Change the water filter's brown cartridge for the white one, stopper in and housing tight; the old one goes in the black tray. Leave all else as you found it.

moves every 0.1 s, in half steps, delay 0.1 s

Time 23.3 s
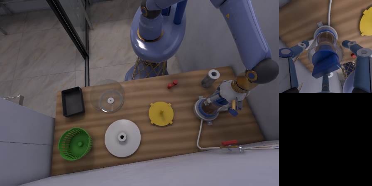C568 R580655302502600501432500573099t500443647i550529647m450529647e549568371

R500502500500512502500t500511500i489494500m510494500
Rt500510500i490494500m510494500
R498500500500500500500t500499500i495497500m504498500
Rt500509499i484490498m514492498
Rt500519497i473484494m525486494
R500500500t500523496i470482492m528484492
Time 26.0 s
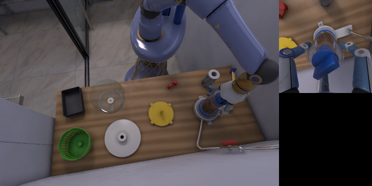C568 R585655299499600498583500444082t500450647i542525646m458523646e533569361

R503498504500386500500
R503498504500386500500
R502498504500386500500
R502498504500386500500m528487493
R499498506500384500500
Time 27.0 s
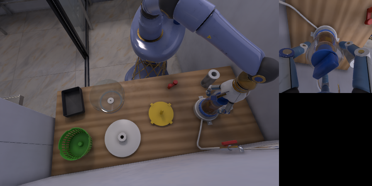C568 R582655303502600500502500600082t500448647i544523646m459522646e522574353

R498498504500394500500
R498498504500416500500
R500498502500442500500t500512499i485491498m513493498
R500500502500474500500t500501500i499500500m499500500
R500500502500494500500t500499500i500501500m499500500
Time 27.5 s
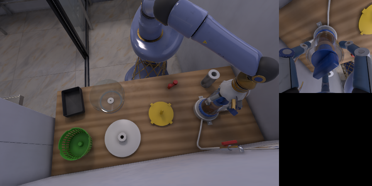C568 R580655302501600501426500567083t500448647i545523647m460523647e518577350

Rt500499500i501501500m498501500
Rt500499500i501501500m498501500
Rt500498500i501501500m498502500
R500500500500516500500t500494500i504504500m492505500
R500498496500542500500i504505500m493505500
R500498496500572500500t500497500i503504500
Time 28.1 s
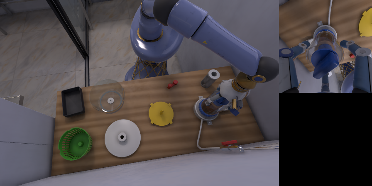C568 R580655302501600502427500568091t500444647i548525647m456525647e518577350

R500498498500598500500t500501500i501502500
R500498500500610500500t500502500
R502500500500614500500i499500500
R500500500500614500500
R500500500500616500500
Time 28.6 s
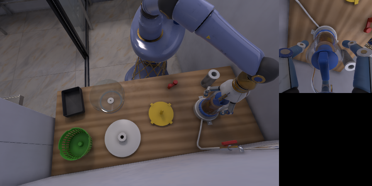C568 R582655303502600500506500600100t500442647i550529647m450528647e523574353

R500498500500616500500
R500498500500614500500
R500498500500612500500
R500500500500614500500e515494510
R500500500500614500500
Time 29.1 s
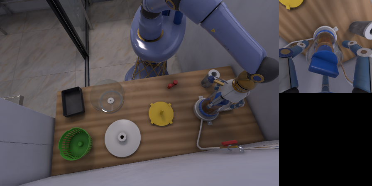C568 R584655303501600498591500542099t500442647i550529647m450529647e528570358

R498500500500616500500
R498500502500614500500
R500500500500612500500
R500498500500614500500
R500498500500616500500
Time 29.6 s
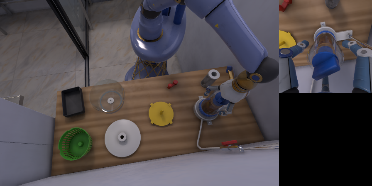C568 R585655300499600498581500441099t500442647i550529647m450529647e533568361

R498500500500614500500
R500500500500614500500
R500500500500612500500
R500500500498614500500
R500498500498614500500
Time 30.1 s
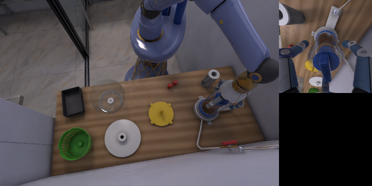C568 R583655298498600500487500401099t500442647i550529647m450529647e538567364

R500498500500614498500
R500498500500614500500
R500498500500614500500
R500498500500616500500
R500500500500614500500
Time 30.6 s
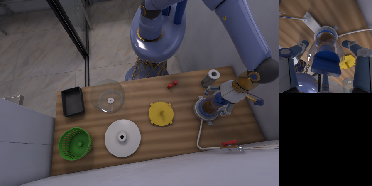C568 R581655299499600502407500464099t500442647i550529647m450529647e543567368

R500500500500614502500
R500500500500614502500
R500498500498604500500
R500498502498586500500
R500498502500558500500t500505500i495497500m505497500
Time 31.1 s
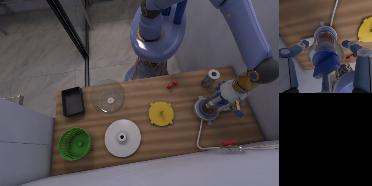C568 R581655301501600502422500562099t500442647i550529647m450529647e549568371

R500502502500526500500t500511500i490494500m510494500
Rt500511500i490494500m510494500
Rt500508500i491495500m505498500
Rt500499500i495497500m504498500
Rt500509499i483490497m516491497
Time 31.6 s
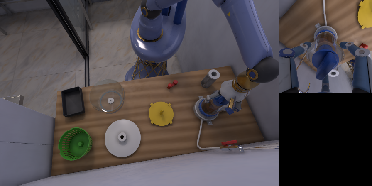C568 R581655302502600501441500581086t500448647i544526647m457524647e550568372

Rt500519497i472484493m527484493
R500500502500486500500t500523496i469482491m530483491
R502500504500458500500
R502500504502428500500
R500498504502404500500
R500498504500390500500
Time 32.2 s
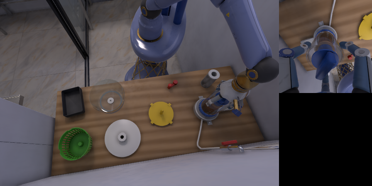C568 R580655301501600502415500553082t500449647i544524646m460523646e548567371

R498498504500384500500
R500498502500384500500
R500498502500386500500
R500498502500384500500m527482491
R500498502500384502500
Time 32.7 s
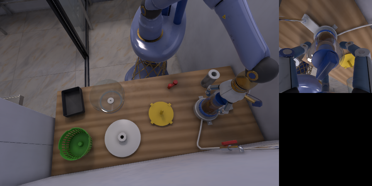C568 R581655299499600501412500452082t500449646i544525646m460524646e543566369

R500498502500386502500
R500498502502386500500
R500498502502386500500
R502498502500386500500i469480491
R502498502500384500500
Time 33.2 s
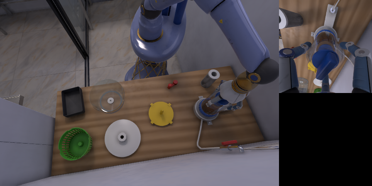C568 R583655298498600500498500400082t500450646i543526646m459524646e538567365

R502498502500386500500
R502498502500384500500
R502498504500384500500
R502498504500386500500
R502498502500386500500i472479491m529482491
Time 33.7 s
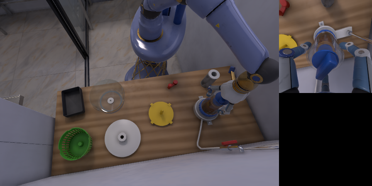C568 R585654300499600498586499449082t500450646i542526646m458523646e533568361

R502500502500384500500e478512481
R502500504500384500500
R502500504500386500500
R502500504500388500500
R502498504500386500500i473480492m530485491
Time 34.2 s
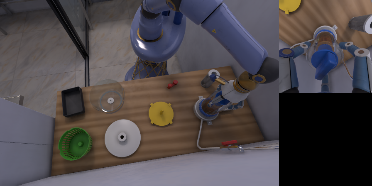C568 R585654302501600498586500551082t500448646i542524646m458522646e528571357

R500500502500386500500
R500500502500386500500
R500498502500386500500
R498498502500388500500i471482492m527484492
R498500502500388500500
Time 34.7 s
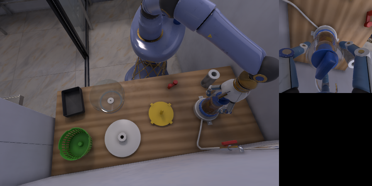C568 R582654303502600500497500600082t500448646i544523646m460523646e523574353

R498498502500396500500
R498496502500414500500
R500492502500442500500
R500484502500476500500
R500484502
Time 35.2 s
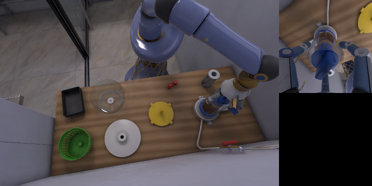C568 R581653302501600501429500571082t500448646i544523646m460522646e519576351

R500490500t500524496m526482491
hold
R500498500
Rt500523497m525481492
hold
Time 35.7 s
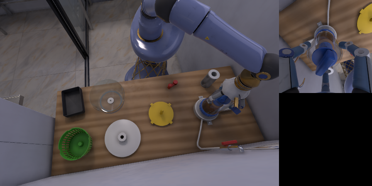C568 R581651302501600501429500571082t500448646i543523647m460523646e519576351

R500494500
R500474500500504500500t500525496i473481492m525481492
R498448500500510500500e499490506
R498422502500520500500
R496404500500530500500t500524497
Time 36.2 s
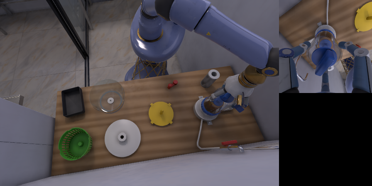C568 R580644302501600501433500574082t500447647i543523647m460522646e519575352

R500392502500534500500
R502388500500536500500
R493398493502536500500t500525496m525481492
R478416483500536500500
R457450471500536500500
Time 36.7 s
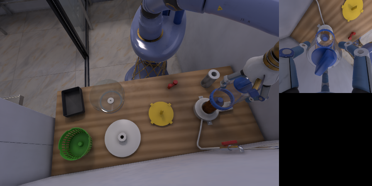C568 R580616302502600501460500592082t500447647i542522647m460522646e525570357

R438484460500536502500
R427524453500536502500
R427556453500536500500
R434576460500536500500t500524496m524481492
R444590465500536500500
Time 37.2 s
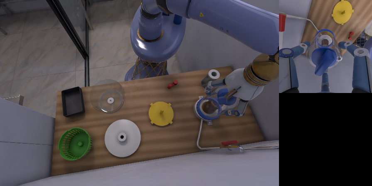C568 R563620291502600500493500600082t500447647i542522647m460522646e520571355

R455598472500536500500
R465602476500536500500
R476602483498534500500i475481492
R483604490498532500500e478522483
R491588495500524500500
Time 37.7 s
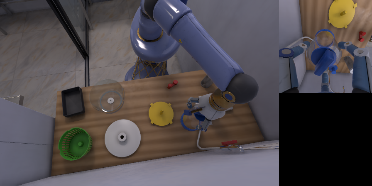C568 R554648285502600500526500597082t500446647i542522647m459521646e511575351

R498570500500516500500
R502546502
R500530500t500519498i481486495m518486495
R498512500t500506500i493495499m506495499
Rt500499500i501500500m499500500
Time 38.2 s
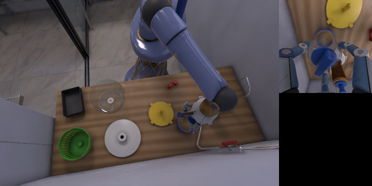C568 R554662285502600500536500593083t500446647i542522647m459521646e509579348

Rt500499500
Rt500498500i501501500m499501500
Rt500498500i502501500m498501500
Rt500494500i506503500m494504500
Rt500490500i513508500m486510500
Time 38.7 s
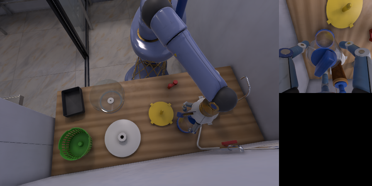C568 R554663285502600500535500593089t500443646i545524647m456523646e509579348

Rt500493500i510507500m489508500
Rt500498500i506505500
Rt500502500i501502500m499502500
R500488500
R500466500
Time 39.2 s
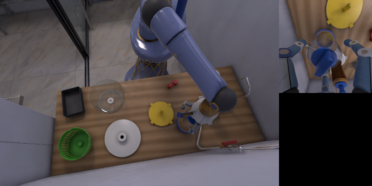C568 R554662285502600500535500594111t500436647i555531647m445531646e509579348

R500442500
R500422500
R509416505t500506500i496498500m505497500
R522424515t500512500i491495500m510494500
R539438527t500512500i490495500m511494500
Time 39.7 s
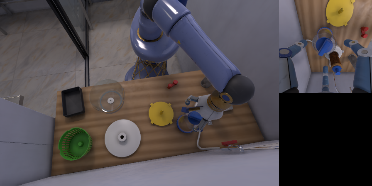C568 R555645285502600499535500593105t500440647i553531647m448530646e511575351

R559452541i490494500m511494500
R572466551t500504500i490494500m511494500
R578482554t500503500i490494500m510494500
R578502552t500505500i490494500m510494500
R573522545t500508500i489494500m510494500
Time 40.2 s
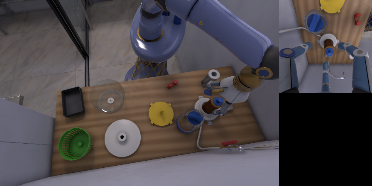C568 R573635297502600499535500594074t500451647i538522647m464521647e518570356

R552536533t500512500i490494500m505497500
R528540519t500512500i495497500m504497500
R511532509i499499500m501500500
R504516502t500505499i491495498m510494498
Rt500502500i498499500m502499500
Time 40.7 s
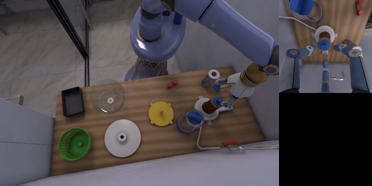C568 R583644304502600500535500594051t500466647i529516647m471517647e523570356

Rt500504499i495497498m504497499
Rt500512497i488493495m511493496
Rt500502500i502501500m498501500
Ri505503502m496503501
R498498500
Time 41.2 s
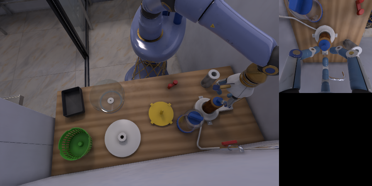C568 R583644304502600500535500594034t500473645i520512644m479512645e523570356

hold
hold
hold
R500522498t500503501i497498500m503498501
R500544498t500504499i493496498m505497499
R500546498t500501500i498499500m501499500
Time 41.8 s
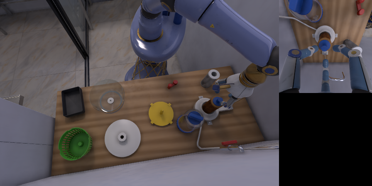C568 R582646303502600500535500594045t500470646i526515647m474516646e523571356

R500534498t500505500i495497500m504497500
R500520500t500510501i492496501m507495501
Rt500511500i490494500m510494500
Rt500512500i489494500m511494500
Rt500504499i495497498m505497498
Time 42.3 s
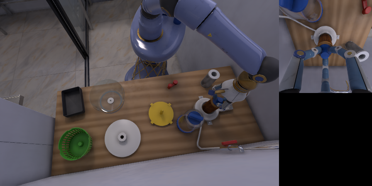C568 R583654303502600500535500594024t500481647i517510647m482510647e523573354

Rt500511495i487492492m513493493
Rt500517490i479488485m521488486
R500496500t500519489i477487484m523487484
R500478500500504500500
R498462502500506500500i477487484m523486484
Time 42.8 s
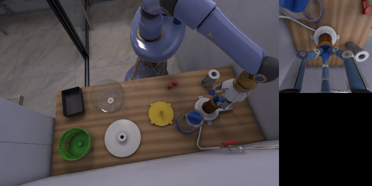C568 R582653303502600500535500594014t500485646i513507645m486508646e523573354

R490462513500508500500t500518490
R481474526500510500500t500519489i476487483m524486483
R472504545500512500500
R464532562500512500500i475486483m524485483
R462556568500512500500
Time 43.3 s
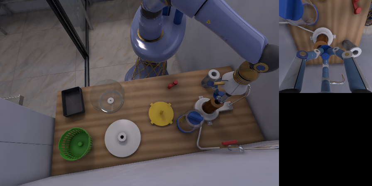C568 R579647308502600499543500590014t500486645i513507645m486508645e520566360

R460570568502512500500e471478523
R464580562502512500500
R469586559502512500500
R474590549500512500500
R477592538500512500500
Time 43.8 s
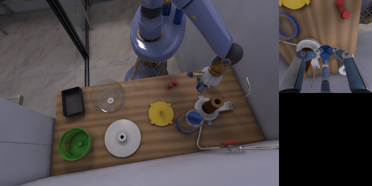C568 R570667326502600499553500585014t500486645i512507645m486508645e514560366

R487578523502510500500
R495560509500508500500
R500542502
R500528500
R498514500
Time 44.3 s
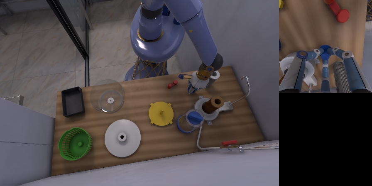C568 R567686331502600499560500580014t500486645i512507645m486508645e517565361

R500504500500500500500
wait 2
R500502498t500515492i481490488m519489488
R500500498t500505498i493496497m507496497
Rt500499500i501500500m499500500
Rt500499500i501500500m499500500
Rt500498500i501501500m499501500
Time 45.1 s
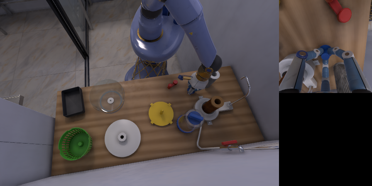C568 R567687331502600499560500580017t500484646i514508646m485509646e517565360

Rt500498500i501501500m498501500
Rt500494500i506503500m495503500
Rt500486500i513508500m488507500
Rt500483501i515509501m485508501
Rt500488501i515509501m486508501
Rt500497501i507504501m494503501
R500494500t500498500i503502500m497502500
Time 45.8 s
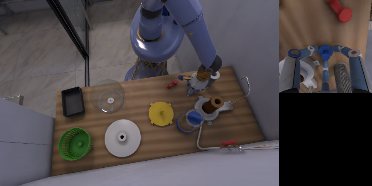C568 R567688331502600499560500580049t500467646i528516646m471516646e517566360

R500476500t500493500i505503500m495503500
R502454498t500487500i509505500m491506500
R505430493t500485500i511507500m489507500
R510412483t500490500
R516410472i505503500
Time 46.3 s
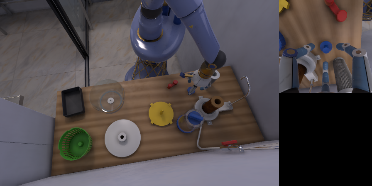C568 R568678330502600498560500580072t500456647i538522646m462522647e515562364

R523412458m498501500
R530418449
R533424442
R536434434
R539446430
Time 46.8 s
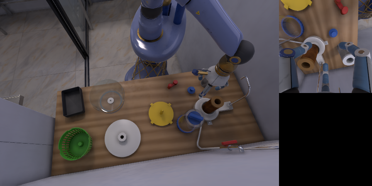C568 R574655319502600499560500580082t500451647i543525646m458525646e516560365

R539468430
R532492437
R519514458
R510526481
R503520494
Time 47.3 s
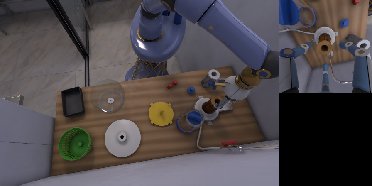C568 R582649303502600500560499580082t500451647i543525646m457525647e524571356

R500508498
hold
hold
R498516502t500503500i498499500m502498500
R498534502i496497500m504497500
